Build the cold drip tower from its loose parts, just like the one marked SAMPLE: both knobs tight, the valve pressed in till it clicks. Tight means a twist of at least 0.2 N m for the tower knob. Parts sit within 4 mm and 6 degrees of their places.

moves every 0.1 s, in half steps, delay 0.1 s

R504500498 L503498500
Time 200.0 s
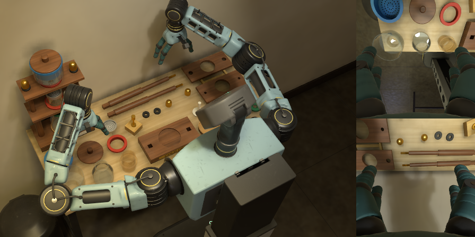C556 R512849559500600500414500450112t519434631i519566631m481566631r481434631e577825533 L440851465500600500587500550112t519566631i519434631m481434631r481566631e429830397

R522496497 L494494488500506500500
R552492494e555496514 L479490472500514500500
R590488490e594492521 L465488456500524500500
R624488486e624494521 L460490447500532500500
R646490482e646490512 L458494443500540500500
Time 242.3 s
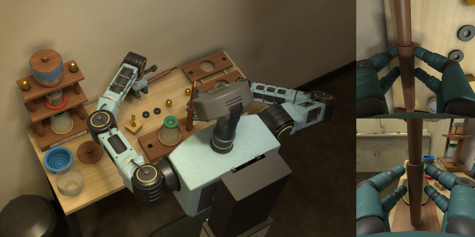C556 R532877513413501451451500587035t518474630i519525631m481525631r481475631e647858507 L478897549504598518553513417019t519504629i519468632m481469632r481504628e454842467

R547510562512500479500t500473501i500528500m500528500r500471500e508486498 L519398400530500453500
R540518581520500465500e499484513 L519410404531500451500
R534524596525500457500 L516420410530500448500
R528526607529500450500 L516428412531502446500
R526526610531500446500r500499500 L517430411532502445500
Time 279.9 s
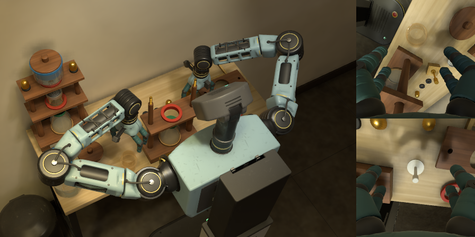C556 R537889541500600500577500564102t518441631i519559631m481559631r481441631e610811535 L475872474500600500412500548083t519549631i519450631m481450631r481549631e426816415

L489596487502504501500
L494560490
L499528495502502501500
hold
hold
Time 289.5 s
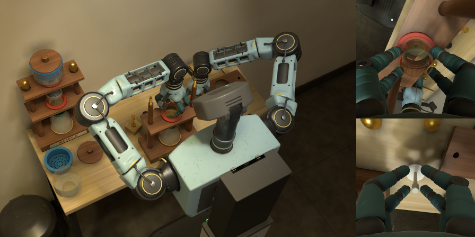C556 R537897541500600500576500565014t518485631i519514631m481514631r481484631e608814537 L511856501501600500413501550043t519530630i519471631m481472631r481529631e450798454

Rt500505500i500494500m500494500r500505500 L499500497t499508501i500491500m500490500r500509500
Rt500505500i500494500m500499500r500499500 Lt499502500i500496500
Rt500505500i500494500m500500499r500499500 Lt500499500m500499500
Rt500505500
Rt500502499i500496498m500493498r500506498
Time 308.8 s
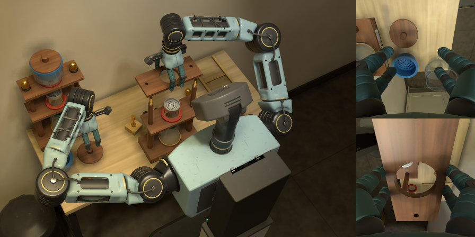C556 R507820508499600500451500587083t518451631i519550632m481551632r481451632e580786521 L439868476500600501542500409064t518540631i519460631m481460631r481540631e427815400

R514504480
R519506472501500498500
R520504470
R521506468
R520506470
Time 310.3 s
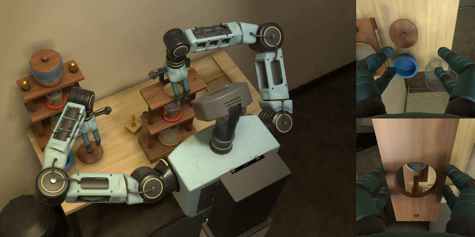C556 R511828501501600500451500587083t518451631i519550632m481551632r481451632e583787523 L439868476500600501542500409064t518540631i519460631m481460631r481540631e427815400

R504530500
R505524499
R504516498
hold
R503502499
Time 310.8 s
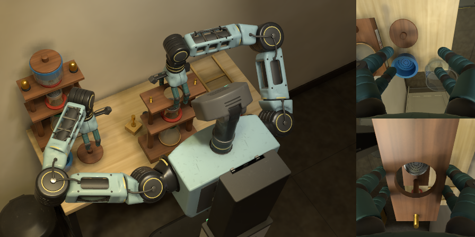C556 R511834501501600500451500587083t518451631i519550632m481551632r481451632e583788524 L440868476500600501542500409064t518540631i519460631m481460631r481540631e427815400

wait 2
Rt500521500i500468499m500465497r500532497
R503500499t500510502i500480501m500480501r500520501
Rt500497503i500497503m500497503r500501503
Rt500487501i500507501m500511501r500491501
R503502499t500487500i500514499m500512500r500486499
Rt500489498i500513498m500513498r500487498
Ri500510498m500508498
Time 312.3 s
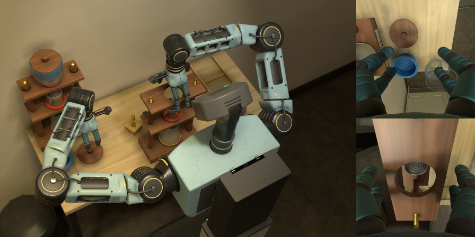C556 R511833501501600500451500587112t518434631i519566631m481566631r481434631e583788524 L439868476500600501542500409064t518540631i519460631m481460631r481540631e427815400

R481418561500504500500
R469420593500506500500
R461430614502508501500e458498485
R458448628502510501500e447504483
R457474633502510501500e441512486
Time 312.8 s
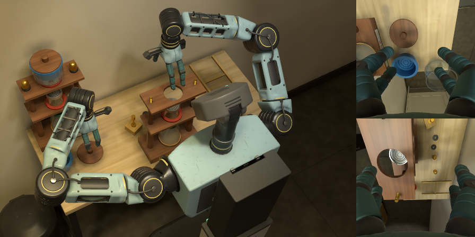C556 R506818515501600499454501589112t518434631i519566631m481566631r481434631e579787522 L439868476500600501542500409064t518540631i519460631m481460631r481540631e427815400

R463522619502510501500 L503498499
R469570597503510502500
R480612567
R490638541504506500500e509550540
R498650520502504501500e518550541
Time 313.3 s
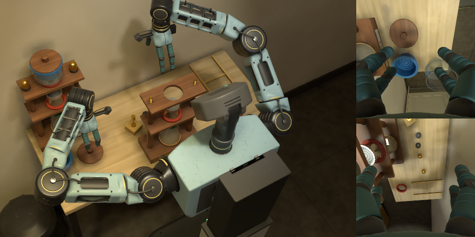C556 R499827535501600499459501591112t518434631i519566631m481566631r481434631e571792523 L439868476500600501542500409064t518540631i519460631m481460631r481540631e427815400

R500654507502504501500
R503654502501504503500
R504654498
R504654498499504502500e503556527
R504654498e499556522
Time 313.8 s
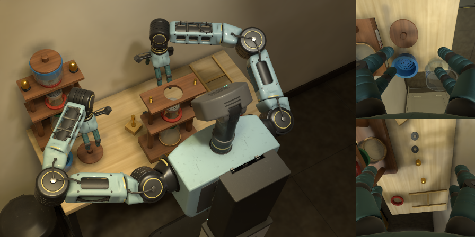C556 R498857537500600500462500592112t518434631i519566631m481566631r481434631e574802530 L439868476500600501542500409064t518540631i519460631m481460631r481540631e427815400

R504654498500504500500e492558518
R504654498e488564516
R504654498500504500500e486566513
R504650498e483568509
R504636498501504503500e483564506
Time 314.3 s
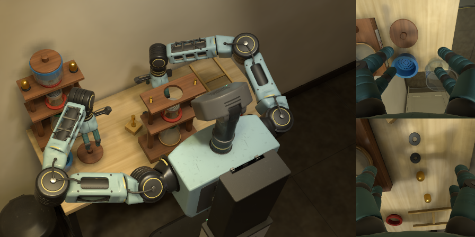C556 R498885537501600500464500593112t518434631i519566631m481566631r481434631e573814534 L439868476500600501542500409064t518540631i519460631m481460631r481540631e427815400

R504614500e482556503
R503576499
R503542499
hold
hold
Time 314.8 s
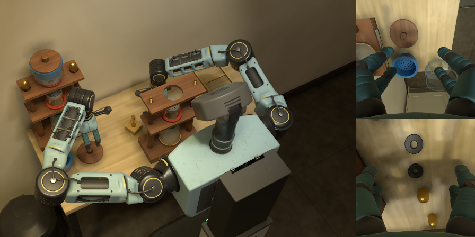C556 R498905537501600500466500594112t518434631i519566631m481566631r481434631e570823535 L439868476500600501542500409064t518540631i519460631m481460631r481540631e427815400

hold
hold
Rt500506500i500494500m500494500r500506500
Rt500512500i500488500m500488500r500512500
Rt500512500i500488500m500489500r500511500
Rt500511500i500489500m500489500r500511500
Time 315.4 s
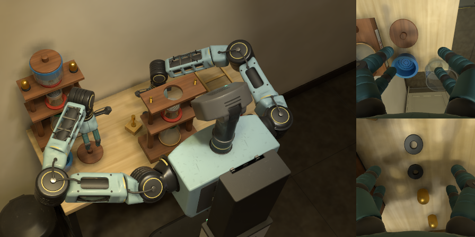C556 R498906537500600500466500594099t518443631i519558631m481558632r481442632e570823535 L439868476500600501542500409064t518540631i519460631m481460631r481540631e427815400

Rt500511499i500489500m500489500r500511500
Rt500511494i500489497m500489498r500511498
Rt500512488i500489492m500489492r500510492
Rt500516483i500486485m500487486r500513486
Rt500513486i500485484m500485483r500515483
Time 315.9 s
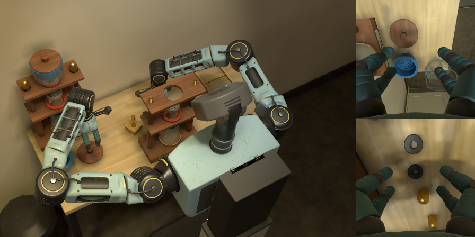C556 R498906537500600500466500594063t518462623i519541627m481541627r481458627e570823535 L439868476500600501542500409064t518540631i519460631m481460631r481540631e427815400

Rt500510490i500488487m500488486r500513486
Rt500503496i500491490m500491490r500509490
Rt500502498i500497496m500497496r500503496
Rt500502498i500498497m500498497r500502497
Rt500501500i500499500m500499500r500501500
Rt500504498i500493497m500493497r500506497
Rt500501500i500498499m500498499r500502499
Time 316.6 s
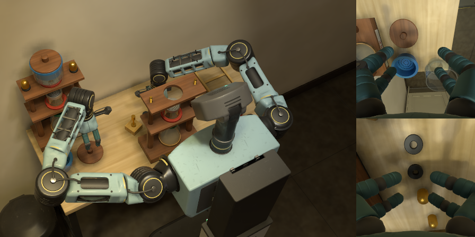C556 R498906537500600500466500594034t519475610i519526610m481526610r481474610e570823535 L439868476500600501542500409064t518540631i519460631m481460631r481540631e427815400

Rt500504498i500495497m500495497r500505497
Rt500499500i500502500m500502500r500499500
Rm500502500
hold
R503502499
R503520499
R503542499
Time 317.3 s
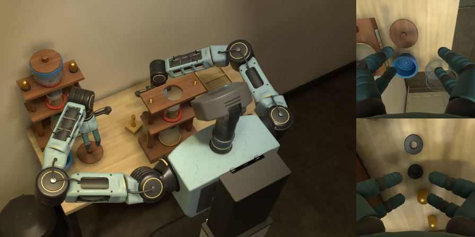C556 R498906537500600500466500594031t519476609i519524609m481524609r481476609e570823535 L439868476500600501542500409064t518540631i519460631m481460631r481540631e427815400

R503560499
R503566499
R503548499
R503528499
hold
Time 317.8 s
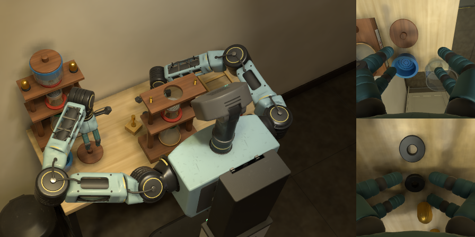C556 R498916537500600500466500594032t519476609i519524609m481524609r481476609e568829534 L439868476500600501542500409064t518540631i519460631m481460631r481540631e427815400

hold
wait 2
Lt500501501i500499501m500499501r500501501
Lt500507502i500492502m500492502r500508502
Lt500516502i500483502m500483502r500517502
Lt500520500i500478500m500478500r500522500
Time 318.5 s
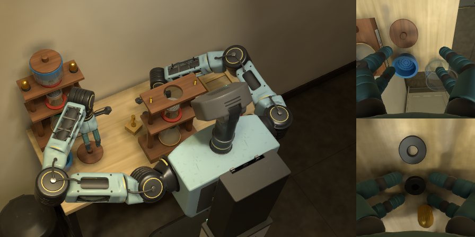C556 R498917537500600500466500594032t519476609i519524609m481524609r481476609e568830534 L439868476500600501542500409069t518543632i519458632m481458632r481542632e427815400

Lt500518498i500482498m500482498r500518498
Li500489498m500489498r500511498
hold
hold
hold
Rt500505500i500495500m500495500r500505500 Lt500488500i500512500m500512500r500488500
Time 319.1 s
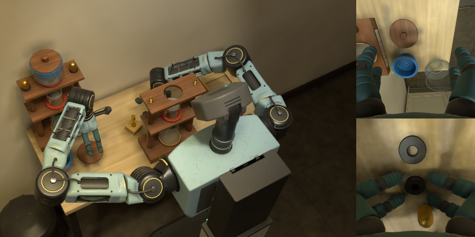C556 R498917537500600500466500594032t519476609i519524609m481524609r481476609e568830534 L439868476500600501542500409112t518566631i519434631m481434631r481566631e427815400

hold
Rt500505500i500495500r500505500 Lt500489500i500512500m500511500r500488500
Rt500505500i500495500m500495500r500505500 Lt500489500i500511500m500511500r500489500
Rt500505500i500495500m500495500r500505500 Lt500488497i500511498m500511499r500489498
Rt500505500i500495500r500505500 Lt500489493i500511493m500511495r500489493
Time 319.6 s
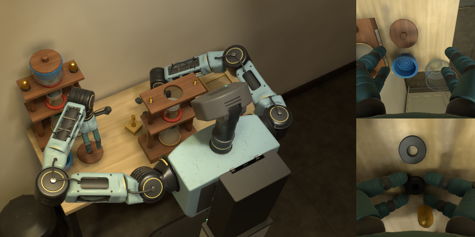C556 R498917537500600500466500594020t519482609i519519609m481519609r481482609e568830534 L439868476500600501542500409087t518551631i519448631m481448631r481552631e427815400

Rt500505500i500495500m500495500r500505500 Lt500485485i500513487m500512488r500487487
Rt500505500i500495500m500495500r500505500 Lt500485484i500516483m500516483r500484483
Rt500505500i500495500r500505500 Lt501488487i500513486m500514485r500487486
Rt500505500i500495500m500495500r500505500 Lt500492491i500510489m500510488r500490489
Rt500505500i500495500m500495500r500505500 Lt500498497i500503496m500507493r500496496
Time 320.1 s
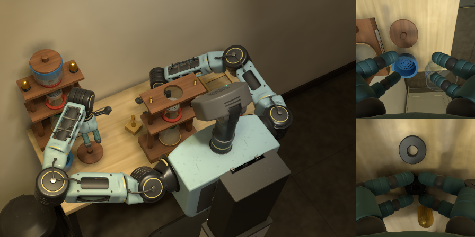C556 R498917537500600500466500594003t519491609i519511609m481511609r481490609e568830534 L439868476500600501542500409040t519527612i519471614m481471615r481529614e427815400

Rt500504500i500495500r500505500 Lt500498498i500502497m500502497r500498497
Ri500496500m500495500 Lt500501500i500500499m500499500r500500499
Rt500501499i500498499m500498499r500502499 Lt500498499i500504499m500502500r500497499
Rt500504497i500494496m500495497r500506496 Lt500499500i500502499m500502499r500498499
Rt500506495i500491493m500492494r500509493 Lt500497499i500504498m500504498r500496498
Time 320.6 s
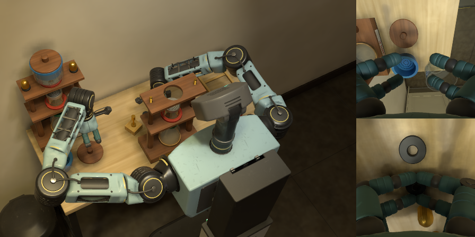C556 R498917537500600500466500594000t519494609i519507610m481507609r481494610e568830534 L439868476500600501542500409033t519525609i519475610m481475610r481525610e427815400

Lt500500499i500500499m500501499r500499499
hold
Lt500501500r500501500
hold
Ri500491493m500492494
Rt500506496
R503486499
R503464499r500509493
R503430499i500490493e508460502
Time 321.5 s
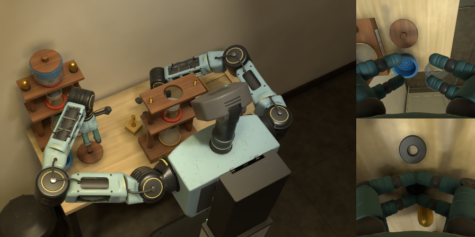C556 R498917537500600500466500594000t519495609i519507609m481507609r481494609e568830534 L439868476500600501542500409032t519524609i519476609m481476609r481524609e427815400

R501396498m500491493e515444502
R503372499498502499500e519432499
R503358499498504499500
R503352499498504499500
R503350499498504499500
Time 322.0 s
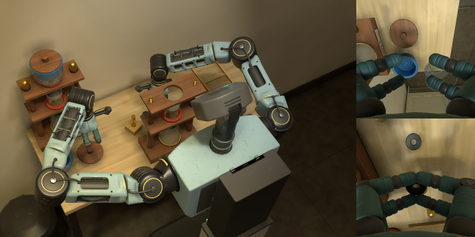C556 R498895537500600500467500594000t519495609i519507609m481506609r481494609e572820535 L439868476500600501542500409032t519524609i519476609m481476609r481524609e427815400

R501350498498504499500e513438486
R502350497498504499500e507438483
R501350498500504500500e505440480 L513496510
R503350499500504500500e501442478 L530492532499498502500
R504350498500504500500 L554488559
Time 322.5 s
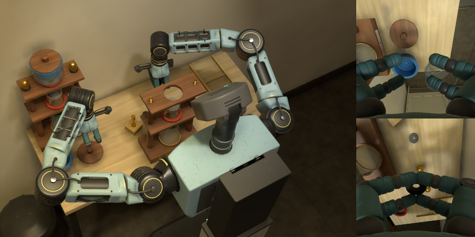C556 R498867537499600500469500595000t519495609i519507609m481506609r481495609e575807533 L440868476500600501542500409032t519524609i519476609m481476609r481524609e427815400

R506350497498504499500 L573484585499496502500
R511352493498506499500 L588486600500496500500
R520352486e496446467 L594488608
R534360474500506500500 L598492610503496499500
R552370459500508500500 L601496612503496499500
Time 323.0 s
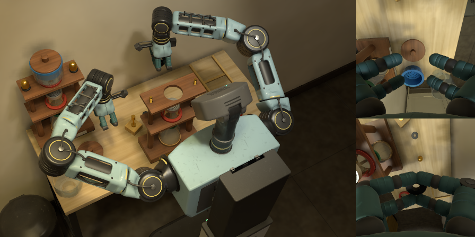C556 R499838536499600500472500596000t519495609i519507609m481506608r481495609e575797528 L454866493499600499544499410032t519524609i519476609m481476609r481524609e430805419

R574396441500510500500 L600508610503494499500
R593426427499510497500 L597528608503494499500e558496627
R607462416499510497500e594474497 L591552602e560510619
R612490410498510499500e604484500 L583576592503496499500
R608514415498510499500e600496503 L571596581
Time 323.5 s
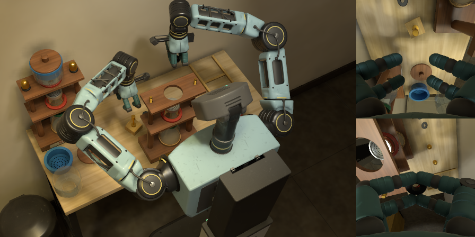C556 R515822524499600500478499598000t519495609i519507609m481506608r481495609e586788525 L472870514499600498548499412032t519524609i519476609m481476609r481524609e440802444

R595530424e588506505 L562612569503496499500
R571534442497506498500 L554622559
R542526464 L548628553
L540624547504498500500
L533612538
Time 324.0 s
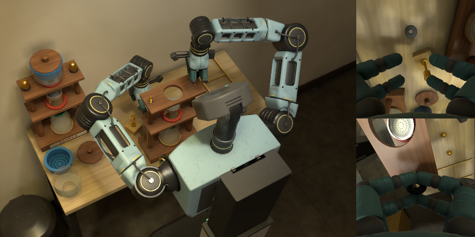C556 R530826512499600500482500598000t519495609i519507609m481506608r481495609e603788525 L483892528500600498549498413032t519524609i519476609m481476609r481524609e450812462

L524586526
L514552515
hold
hold
hold
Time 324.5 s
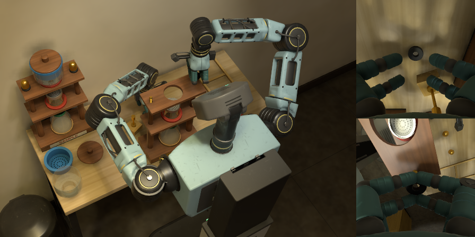C556 R530827512500600499482501598000t519495609i519507609m481506608r481495609e603789525 L487905532500600499550500413032t519524609i519476609m481476609r481524609e456822469

hold
hold
hold
hold
R499498495 L498500496
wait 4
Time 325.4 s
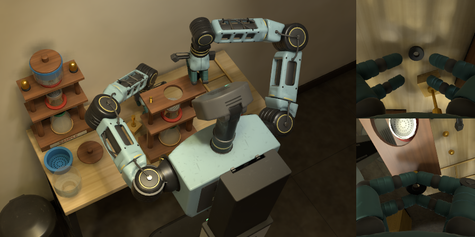C556 R530826511500600499482501598000t519495609i519507609m481506608r481495609e603789525 L487906532500600500550500413032t519524609i519476609m481476609r481524609e455822468

R499504497503500499500 L500520496500498500500e508506507
R499508497 L500542496
R500514496 L500562496
R500516496502500501500 L500564496
R501518498 L500548496
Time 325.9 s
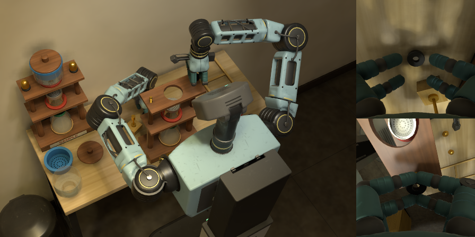C556 R530828511500600500482500598000t519495609i519507609m481506608r481495609e603788525 L487911532500600500551500414032t519524609i519476609m481476609r481524609e456824469

R501520498
R501524498 L501510498
R499528497
R499528497
R499524497
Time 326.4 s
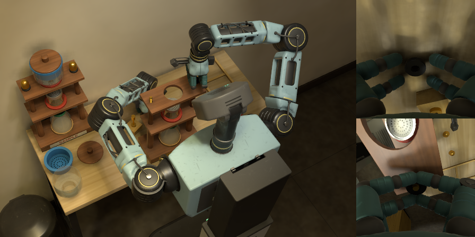C556 R530833511499600501482499598000t519495609i519507609m481506608r481495609e603790526 L487917532500600500551500414032t519524609i519476609m481476609r481524609e457828470

R501516498
hold
hold
hold
hold
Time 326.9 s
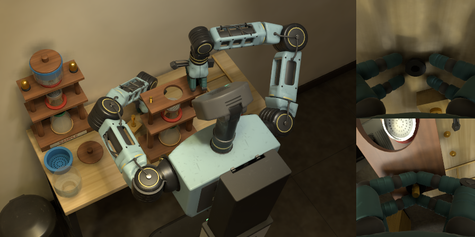C556 R530835511499600501482499598000t519495609i519507609m481506608r481495609e604791527 L487917532500600500551500414032t519524609i519476609m481476609r481524609e457828470

Rt500504496i500492493m500494495r500507494 Lt500495500i500505500m500505500r500495500
Rt500494499i500502497m500503498r500497498
Rt500485500i500514499m500514500r500485500 Lt500495500i500505500m500505500r500495500
Rt500482501i500518501m500518501r500481501 Lt500495500i500505500m500505500r500495500
Rt500486501m500515502 Lt500495500i500505500m500505500r500495500
Lt500495500i500505500m500505500r500495500
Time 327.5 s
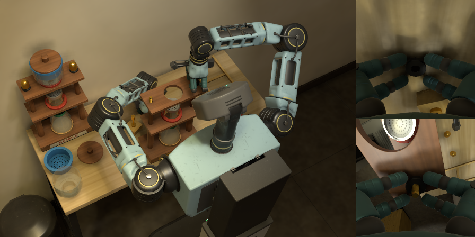C556 R530835511499600501482499598018t519482609i519517609m481516608r481484609e604791527 L487917532500600500551500414020t519518609i519481609m481482609r481518609e457828470

Lt500495500i500505500m500505500r500495500
Lt500495500i500505500m500505500r500495500
Lt500495500i500505500m500505500r500495500
Lt500495500i500505500m500505500r500495500
Lt500495500i500505500m500505500r500495500
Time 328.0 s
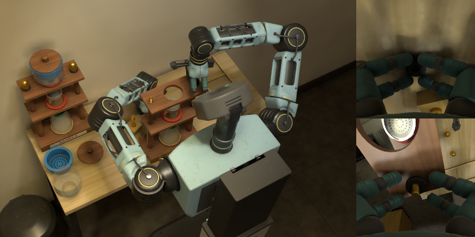C556 R530835511499600501482499598033t519475609i519525609m481525609r481475610e604791527 L487917532500600500551500414004t519509609i519489609m481490609r481510609e457828470

Lt500496500i500505500m500505500r500495500
Lt500500501i500501500m500501500r500499500
Lt500497498i500504497m500504497r500496497
R499488497 Lt500495496i500508494m500508494r500493495
R499470497 Lt500493495i500510493m500510492r500491493
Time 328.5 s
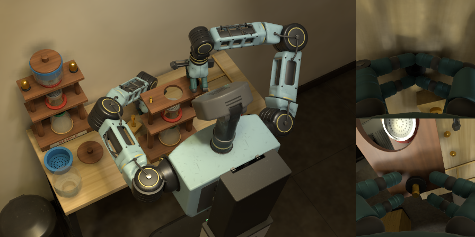C556 R530835511499600501482499598033t519475609i519525609m481525609r481475610e604791527 L487917532500600500551500414000t519506609i519493609m481493609r481506609e457827470

R500444500500502500500 L500484496500502500500
R500416504500504500500e493474480 L501456494500504500500t500495496i500507495m500508494r500493495
R501426526500510500500 L501420491500508500500
R502464557500518500500 L500388488500510500500e483438481
R502512587501524498500 L502368485500514500500t500494496i500508494m500509493r500492494e484428477
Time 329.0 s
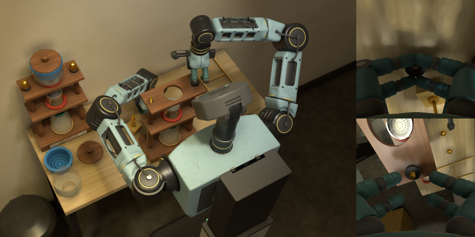C556 R530824514499600500485500599033t519475609i519525609m481525609r481475610e603788525 L487910531500600500548500413000t519505609i519494608m481494609r481506608e456825469

R503548606501528498500 L502358485498516499500e485424470
R503566610501530498500 L502356485498516499500
R504576609503532499500 L501354482498518499500m500509493
R504582604503530499500 L502352480498518499500
R503588599503528499500 L502352480498518499500e500440472
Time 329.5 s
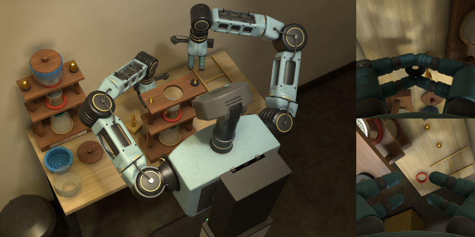C556 R530833534500600500505500600033t519475609i519525609m481525609r481475610e604793528 L487883529500600501539501408000t519505609i519494609m481494609r481506608e452810463

R503590583502522501500 L502352480497516501500
R503586562502516501500 L501352482497516501500
R503570539 L501352482498516499500
L502352480498518499500e518450481
R500522507 L502352480500518500500
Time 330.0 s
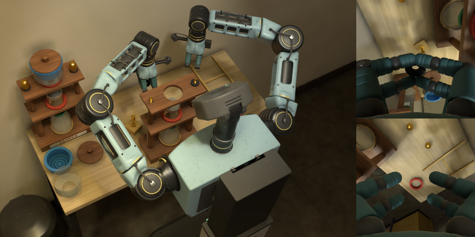C556 R530849548500600500517500599033t519475609i519525609m481525609r481475610e605801532 L487855526500600500529500404000t519505609i519494609m481494609r481506608e452799457

L504352477500522500500
L507354472500522500500
L510356464498522499500
L513382443497526501500e513460470
L517424411497532501500e485468450
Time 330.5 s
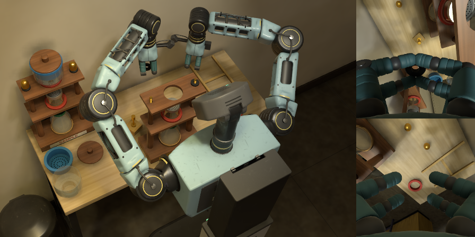C556 R530851548500600500517500599033t519475609i519525609m481525609r481475610e605802533 L488829522500600501517501401000t519505609i519494609m481494609r481506608e456790453

R500498496 L515470384499536502500e455482430
L510506367500538500500e436500419
Re497492498 L507526370498538499500e434512422
L512538384498534499500e445516436
L515534411497526498500
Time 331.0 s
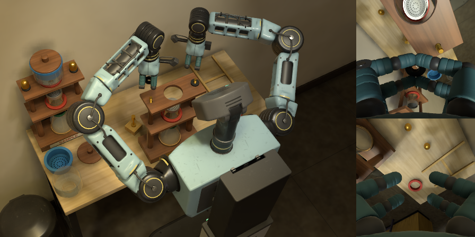C556 R530851548500600500517500599033t519475609i519525609m481525609r481475610e605802533 L491823499500600501492501400000t519505609i519494609m481494609r481506608e448787440

hold
L507510472
hold
hold
hold
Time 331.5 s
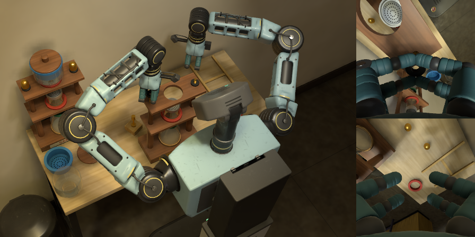C556 R530851548500600500517500599033t519475609i519525609m481525609r481475610e605801533 L492826491500600500483500401000t519505609i519494609m481494609r481506608e443789434

hold
L502506497502500501500
L502510497
L502516497
L501518498502500501500
L501518498
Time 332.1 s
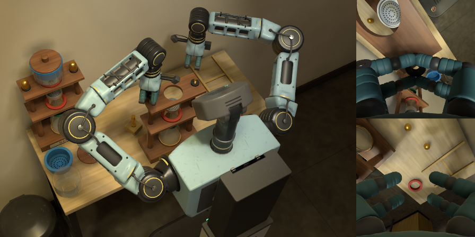C556 R530851548500600500517500599033t519475609i519525609m481525609r481475610e605801533 L492828490500600500483500401000t519505609i519494609m481494609r481506608e443789434

L501520498
L502524497
L502528497
L501528498
L501524498
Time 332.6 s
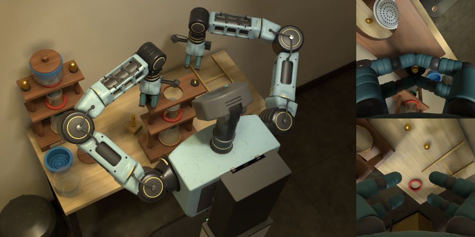C556 R530851548500600500517500599033t519475609i519525609m481525609r481475610e605801533 L493833490500600501483501401000t519505609i519494609m481494609r481506608e442791434

L501516498
hold
hold
hold
hold
